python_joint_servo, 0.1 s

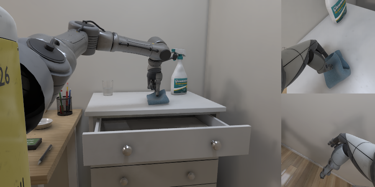R joints 110 41 -59 92 -101 101 -108, 555 22 358, 0 0 -100, 100 0 0, 104, tips 9 -10 133, 25 112 135, 7 113 135, -11 113 131. L joints 56 105 -68 77 86 -75 78, 451 832 146, -1 -24 -97, -4 -97 24, 8, tips 16 -34 134, 16 -68 135, 7 -47 80, -11 -44 71. Torso joints 549. Camera 226 -146 320, 14 97 -17, 99 -15 0
right.servo_j([1.914, 0.724, -1.026, 1.608, -1.755, 1.762, -1.882])
right.gripper.move(0.104)
right.move_thumb(0.009, -0.010, 0.133)
right.move_index(0.025, 0.112, 0.135)
right.move_middle(0.007, 0.113, 0.135)
right.move_ring(-0.011, 0.113, 0.131)
left.servo_j([0.973, 1.835, -1.194, 1.348, 1.499, -1.314, 1.361])
left.gripper.move(0.008)
left.move_thumb(0.016, -0.034, 0.134)
left.move_index(0.016, -0.068, 0.135)
left.move_middle(0.007, -0.047, 0.080)
left.move_ring(-0.011, -0.044, 0.071)
torso.move(0.549)

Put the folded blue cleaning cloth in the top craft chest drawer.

left.servo_j([0.973, 1.834, -1.194, 1.345, 1.499, -1.314, 1.360])
left.gripper.move(0.011)
left.move_thumb(0.015, -0.030, 0.134)
left.move_index(0.016, -0.071, 0.135)
left.move_middle(0.007, -0.047, 0.081)
left.move_ring(-0.011, -0.043, 0.072)
